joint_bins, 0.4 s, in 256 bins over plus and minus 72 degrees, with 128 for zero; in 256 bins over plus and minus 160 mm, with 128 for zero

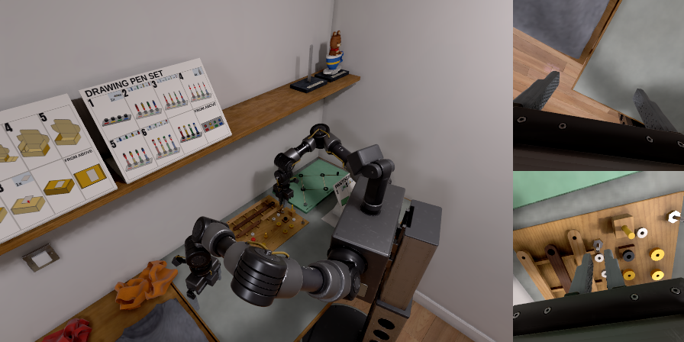R joints 102 35 -116 106 -70 4 87, 507 -269 78, 0 0 -100, -95 30 0, 18. L joints -22 138 21 109 -64 37 136, 446 449 310, 0 0 -100, 0 -100 0, 110. Torso joints 683. Base. Camera 7 826 1201, 42 -69 -59, -87 -49 -4

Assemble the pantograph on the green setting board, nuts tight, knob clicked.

123 127 127 125 131 124 127 49 128 128 128 128 128 128 128 255 128 128 128 128
